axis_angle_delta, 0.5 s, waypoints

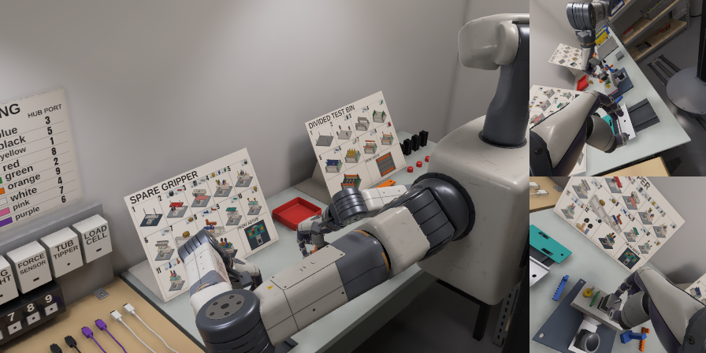R 480 5 114, 0 0 -100, 100 1 0, 13, tips 15 26 124, 15 63 125, 7 45 62, -10 43 56, -22 42 51. L 415 296 169, 0 0 -100, -9 100 0, 31, tips 14 -24 125, 24 -70 125, 7 -70 125, -10 -40 66, -22 -39 60. Base. Camera -325 947 1059, 63 -60 -50, -69 -72 0

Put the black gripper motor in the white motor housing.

right position: 0.1 0.1 -0.8; rotation: -0.82 -0.57 0.00 2.1; gripper: 0.0; thumb: 0.1 2.1 -0.6; index: 0.3 -2.1 -0.8; middle: 0.0 0.0 0.1; ring: 0.0 0.0 0.0; little: 0.0 0.0 0.0
left position: 0.0 -0.1 -0.1; rotation: -0.83 -0.44 0.34 0.3; gripper: 3.1; thumb: 0.0 0.1 0.0; index: 0.0 0.0 0.0; middle: 0.0 0.0 0.0; ring: 0.0 0.0 0.0; little: 0.0 0.0 0.0
base: 0.0 0.0 0.0
